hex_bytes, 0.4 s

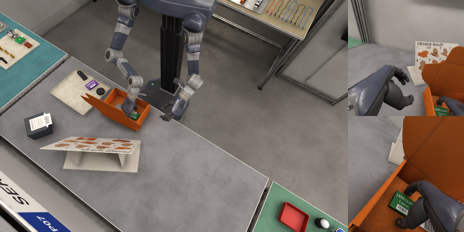R -205 1165 562, 0 100 0, -44 0 -90, 69, tips 15 4 125, 24 88 126, 6 89 125, -10 40 60, -22 40 54. L -7 977 485, -71 71 2, 3 0 100, 35, tips 15 -22 125, 23 -72 126, 6 -72 125, -10 -40 66, -22 -39 60. Base. Camera 1183, 5 90 43, 100 -5 0

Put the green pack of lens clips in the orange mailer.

7D780866C8008008004097FF8308018007EF8008007FB7FF8017FC8117FC800822800800800800800800A1D800800800800800800800800800800800800800800800800800800
